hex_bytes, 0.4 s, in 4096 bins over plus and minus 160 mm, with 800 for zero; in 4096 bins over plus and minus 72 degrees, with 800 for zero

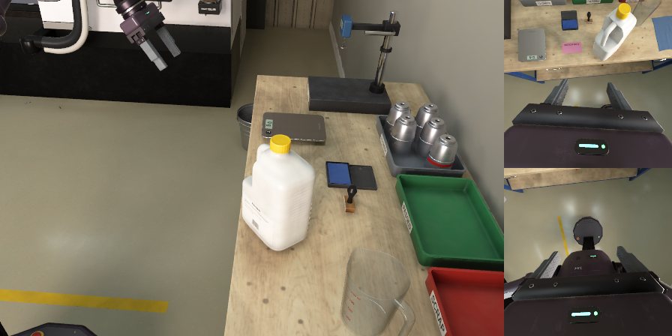R -368 134 593, 0 100 0, -7 0 -100, 110. L -191 417 969, 55 82 -14, -24 0 -97, 74. Camera 795, 2 61 79, 100 -3 0

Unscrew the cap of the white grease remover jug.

7F88087FF8008008000008A664691B7589228B553C
